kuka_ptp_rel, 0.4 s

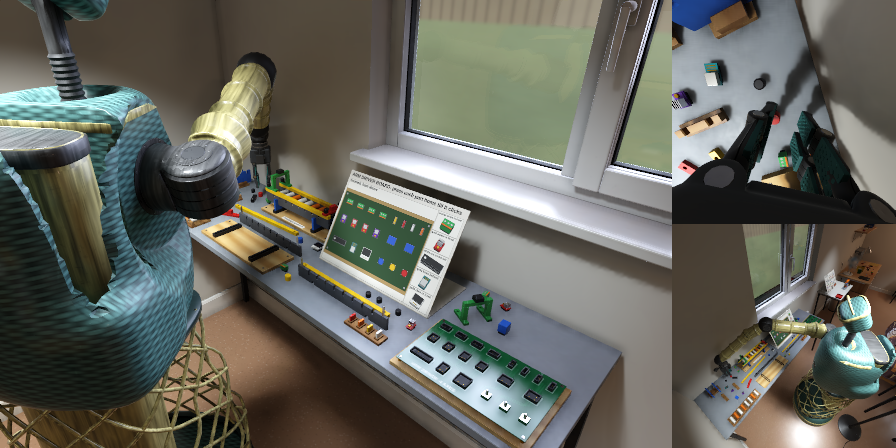R joints 107 -4 19 57 -22 -53 8, 950 -35 792, -1 0 -100, 25 -97 0, 30. Torso joints 623. Base. Camera -715 -627 1515, 87 15 -47, 17 -99 -1

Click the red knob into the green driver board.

PTP_REL {A1 -0.21, A2 -1.68, A3 -2.35, A4 -0.85, A5 3.68, A6 0.34, A7 11.65}
GRIP(30.8)
